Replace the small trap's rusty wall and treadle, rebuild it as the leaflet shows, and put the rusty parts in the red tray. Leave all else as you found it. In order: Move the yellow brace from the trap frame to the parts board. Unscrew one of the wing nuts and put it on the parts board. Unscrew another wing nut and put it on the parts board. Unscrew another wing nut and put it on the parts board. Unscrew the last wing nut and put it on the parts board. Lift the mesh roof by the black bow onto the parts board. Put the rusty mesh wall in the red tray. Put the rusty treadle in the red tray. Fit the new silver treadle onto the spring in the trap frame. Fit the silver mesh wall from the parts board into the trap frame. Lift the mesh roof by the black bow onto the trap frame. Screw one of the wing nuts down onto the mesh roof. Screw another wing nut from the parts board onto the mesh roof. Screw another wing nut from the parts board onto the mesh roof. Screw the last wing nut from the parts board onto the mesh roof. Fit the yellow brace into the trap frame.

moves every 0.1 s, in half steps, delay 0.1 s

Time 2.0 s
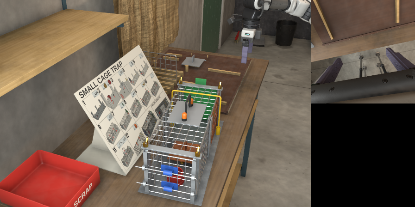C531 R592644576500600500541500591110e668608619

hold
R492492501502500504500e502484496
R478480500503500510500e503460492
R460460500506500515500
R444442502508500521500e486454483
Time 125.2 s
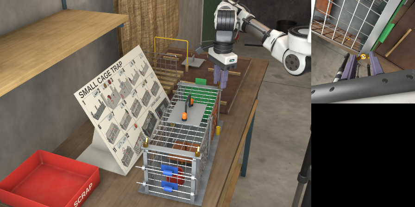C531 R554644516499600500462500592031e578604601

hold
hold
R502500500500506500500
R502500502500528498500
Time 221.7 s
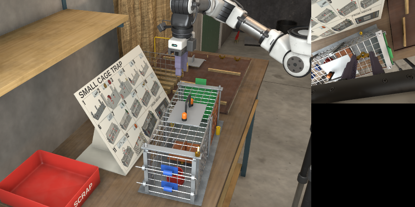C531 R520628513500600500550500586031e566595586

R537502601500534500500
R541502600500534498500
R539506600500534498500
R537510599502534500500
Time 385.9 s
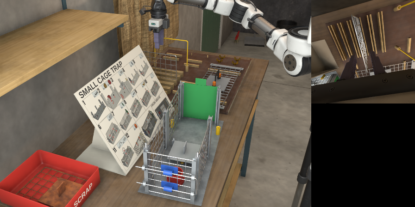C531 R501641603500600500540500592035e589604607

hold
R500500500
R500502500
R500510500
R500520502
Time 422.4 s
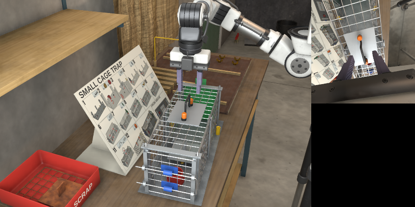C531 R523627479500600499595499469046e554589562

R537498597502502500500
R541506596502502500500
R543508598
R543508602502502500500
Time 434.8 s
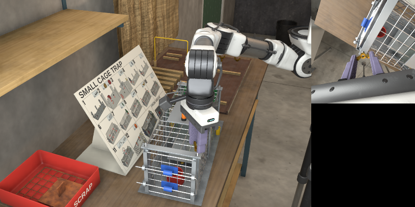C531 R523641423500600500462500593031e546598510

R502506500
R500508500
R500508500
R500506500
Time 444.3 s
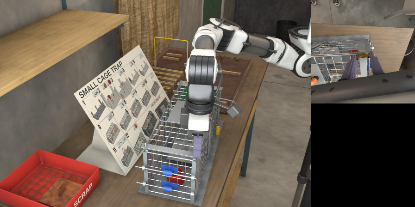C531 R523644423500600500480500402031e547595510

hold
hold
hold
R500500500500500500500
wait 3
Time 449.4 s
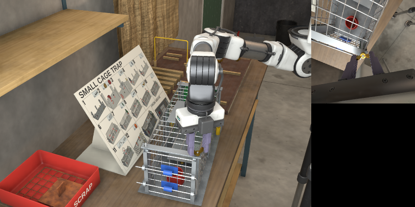C531 R524644423500600500598500521031e545602510

R502500502500610500500
R502500502500610500500
R502500502500610500500e502494502
R502500502500608500500
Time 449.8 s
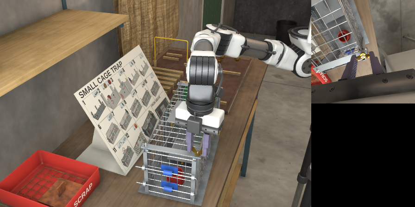C531 R524644423500600500585500447031e545600510

R502500502500608498500
R504500502500610500500
R504500502500610500500
R504500502500602498500
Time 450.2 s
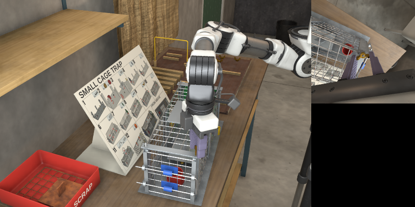C531 R523644423499600500523500403031e546598510

R504500500500584498500
R504498500500560498500
R504498500500530500500
hold
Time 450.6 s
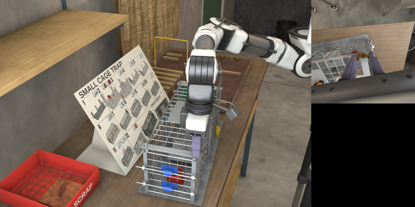C531 R523644423500600500470500405031e547595510

hold
R504498498500500498514
R504498498500500498512
hold
R502500500500498500500
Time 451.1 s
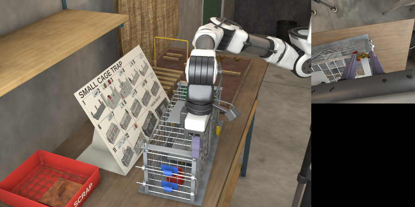C531 R524644423500600500468500405039e547595510

hold
R498502500500480500500
R498500500500456500500
R500500500500428500500
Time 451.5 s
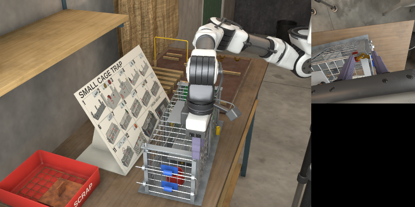C531 R524644423500600500473500404043e547595510

R500500500500406500500
R500502500500394500500
R500500500500390500500
R500502500500390500500
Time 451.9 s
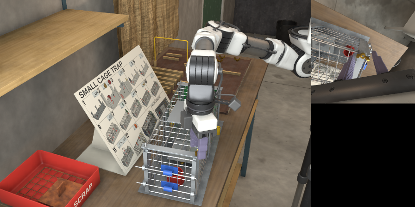C531 R524644423500600500533500406043e546598510

R500500500500390500500
R500500500500390500500
R500500498500390500500
R500500500500392500500
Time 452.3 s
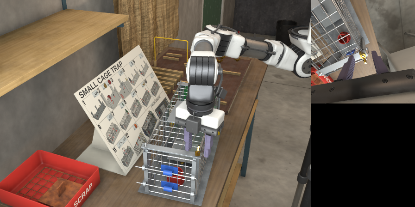C531 R524644423500600500590500456043e545601510

R500500500500392500500
R500500500500390500500
R500500500500390500500
R500500500500390500500
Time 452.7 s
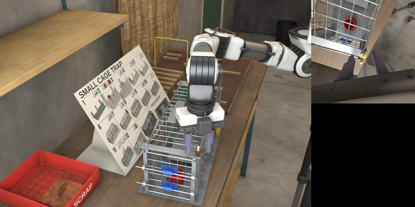C531 R524644423500600500595500531043e544603509

R500500500500392500500
R500500500500406500500
R500500500500426500500
R500500500500456500500
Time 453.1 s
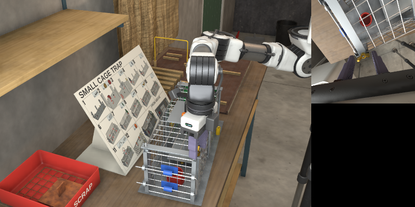C531 R524644423500600500549500587043e544605509

R500500500500482500500
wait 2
R500500500500500500460
R500500500500500500460
R500500500500500500460
hold
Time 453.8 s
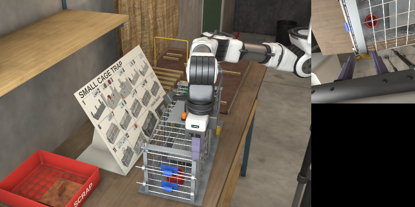C531 R524644423500600500530500595043e544605509

hold
R500500498500500500468
hold
hold
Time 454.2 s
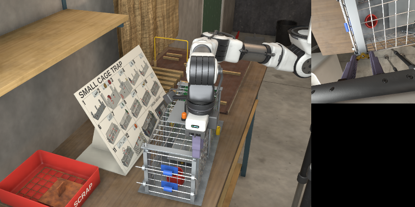C531 R524644423500600500530500595031e544605509

R500500498500510500500
R500500498500532500500
R500500498500558500500
R500500498500584500500
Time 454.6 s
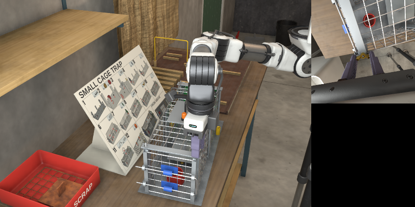C531 R524644423500600500544500590031e544605509

R500500498500602500500
R500500498500610500500
R500500498500610500500
R500500498500610500500
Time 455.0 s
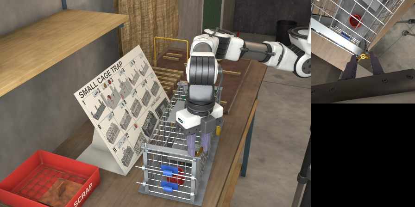C531 R524644423500600500592500540031e544603509

R500498500500610500500
R500498500500612500500
R500498500500612500500e502492502
R500498500500610500500
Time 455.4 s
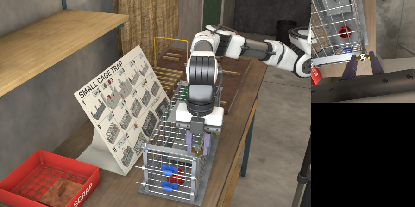C531 R524644423500600500593500464031e545601510

R500498498500610500500
R500500498500610500500
R500500498500610500500
R500500500500610500500
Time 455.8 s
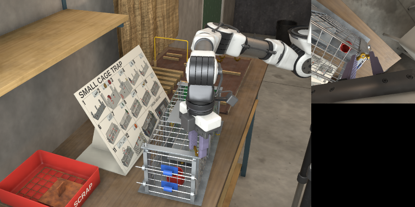C531 R524644423500600500541500409031e546598510

R500500500500602500500
R500500500500584500500
R502500498500560500500
R502500498500530500500
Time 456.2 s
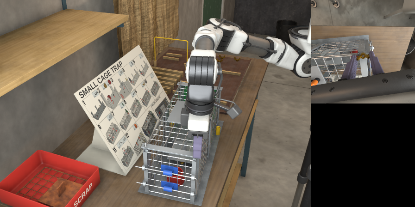C531 R524644423500600500477500403031e547595510

hold
hold
R500500500500500500514
R500500500500500500512
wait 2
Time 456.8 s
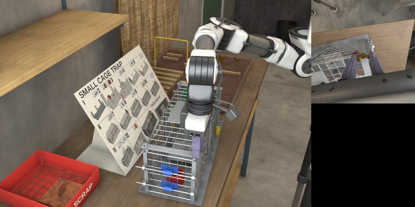C531 R524644423500600500469500405031e547595510

R500500500500498500500
R500500500500480500500
R500500500500456500500
R500500500500428500500
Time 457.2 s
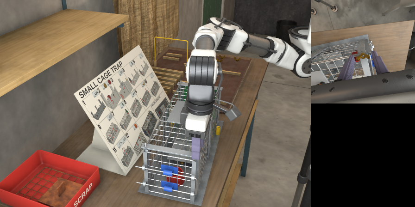C531 R524644423500600500474500404043e547595510

R500500500500406500500
R500500500500394500500
R500500500500390500500
R498502500500390500500
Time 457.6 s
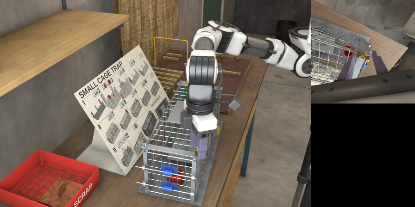C531 R524644423500600500533500406043e546598510

R500500500500390500500
R500500500500392500500
R502500500500392500500
R500500500500390500500
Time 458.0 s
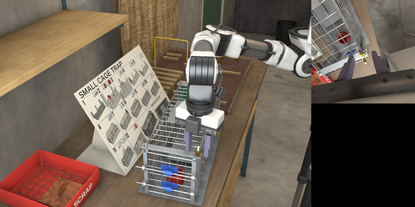C531 R524644423500600500590500456043e545601510

R500500500500390500500
R500500500500390500500
R500500500500390500500
R500500500500390500500
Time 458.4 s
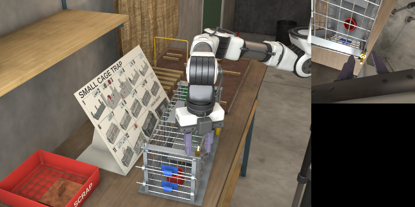C531 R524644423500600500595500532043e544603509

R500500500500392500500
R500500500500406500500
R500500500500426500500
R500500500500456500500
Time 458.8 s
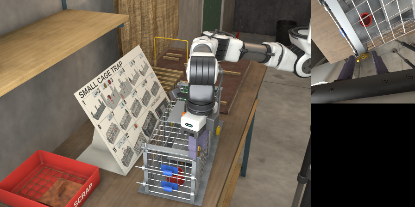C531 R524644423500600500549500587043e544605509

hold
hold
R500500500500500500460
R500500500500500500460
R500500500500500500460
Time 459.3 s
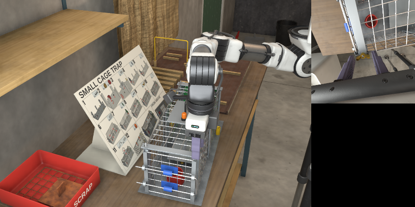C531 R524644423500600500530500595043e544605509

hold
R500500500500500500464
hold
R500500500500502500500
R500500500500520500500
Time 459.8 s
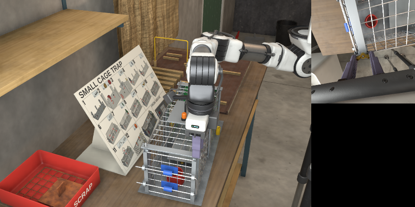C531 R524644423500600500531500595031e544605509

R500500500500544500500
R500500500500572500500
R500500500500594500500
R500500500500606500500
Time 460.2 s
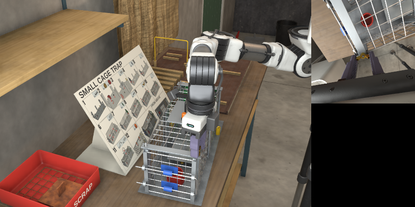C531 R524644423500600500556500583031e544605509

R500500500500610500500
R500500500500610500500
R500500500500610500500e500496500
R500500500500608500500
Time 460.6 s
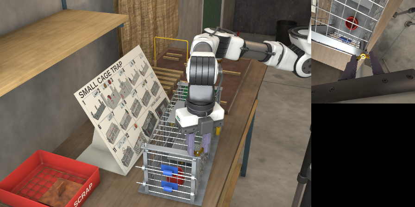C531 R524645423500600500598500521031e545602510

R500500500500608500500
R500500500500610500500
R500500500500610500500
R500500500500610500500
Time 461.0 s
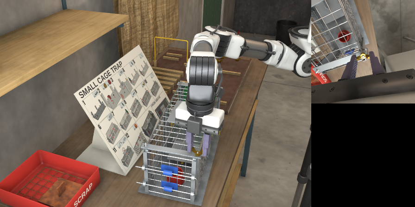C531 R524645423500600500585500447031e545601510

R500500500500610500500
R500500500500610500500
R500500500500608500500
R500500500500594500500
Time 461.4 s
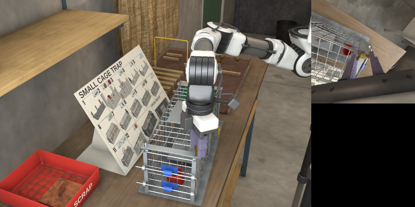C531 R524645423500600500523500403031e546598510

R500500500500574500500
R500500500500544500500
R500500500500518500500
hold
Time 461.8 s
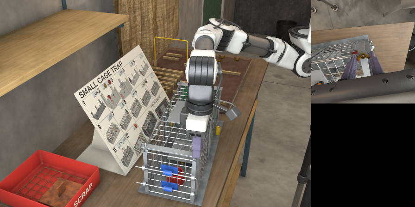C531 R524645423500600500471500404031e547595510

hold
R500500500500500500514
R500500500500500500512
hold
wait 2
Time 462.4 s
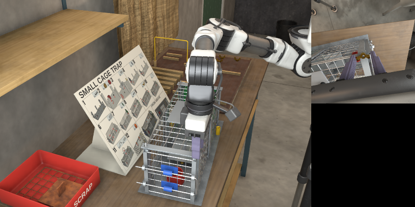C531 R524645423500600500469500405043e547595510

hold
R500500500500492500500
R500500500500470500500
R500500500500442500500
R500500500500416500500
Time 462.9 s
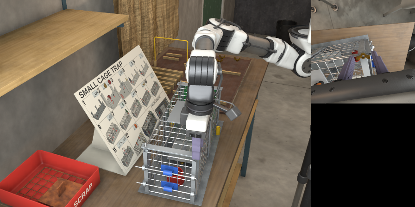C531 R524645423500600500478500403043e547596510

R502500500500400500500
R500500500500392500500
R500500500500390500500
R500500500500390500500
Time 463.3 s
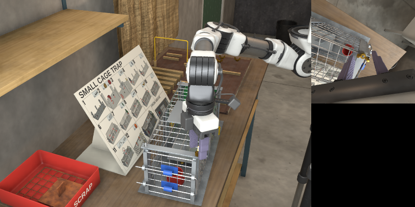C531 R524645423500600500542500409043e546598510

R500500500500390500500
R500498500500390500500
R500498500500390500500
R500500500500390500500
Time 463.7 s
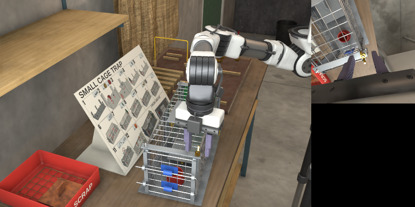C531 R524644423500600500594500465043e545601510

R500502500500392500500
R500502500500392500500
R500500500500390500500
R500500498500390500500
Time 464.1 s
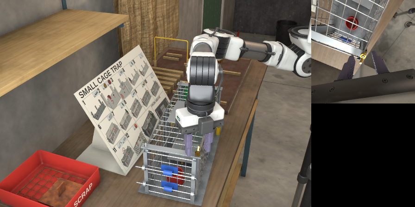C531 R524645423500600500592500540043e544603510

R500500500500398500500
R500500500500416498500
R500500500500440500500
R500500500500470500500
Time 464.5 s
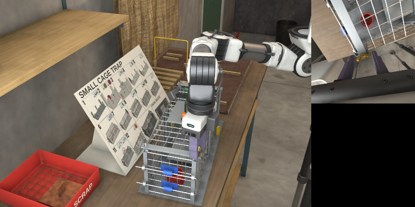C531 R524644423500600500539500592043e544605509

R500500500500490500500
hold
hold
R500500500500502500460
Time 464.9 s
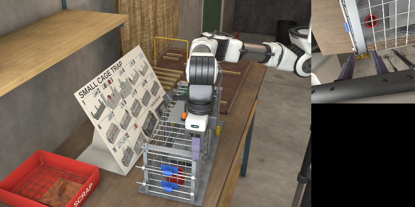C531 R524644423500600500531500595043e544606509

R500500500500500500460
R500500500500500500460
hold
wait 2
R500500500500500500468
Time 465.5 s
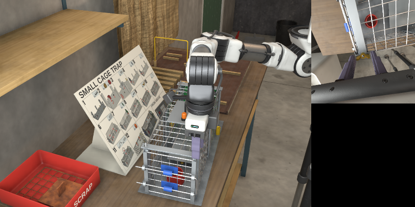C531 R524644423500600500531500595032e544606509

hold
R500500500500508500500
R500500500500530500500
R500500500500558500500
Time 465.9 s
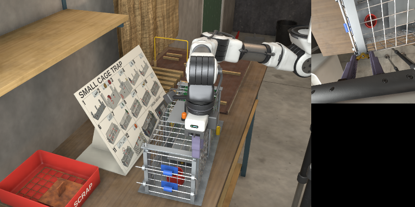C531 R524644423500600500535500594031e544605509

R500500500500584500500
R500500500500602500500
R500500500500608500500
R500500500500610500500
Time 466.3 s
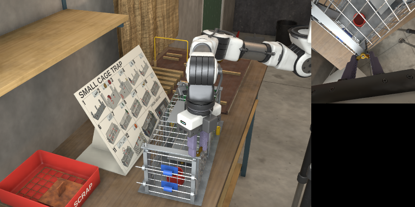C531 R524644423500600500582500557031e544604510

R500500500500610500500e502496500
R500500500500610500500
R500500500500610500500
R500500500500610500500
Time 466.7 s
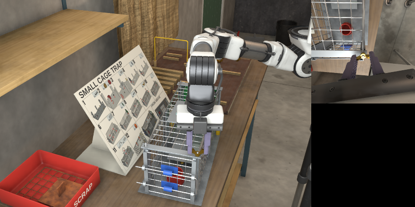C531 R524645423500600500599500483031e545602510

R500500500500610500500
R500500500500610500500
R500500498500610500500
R500500498500610500500
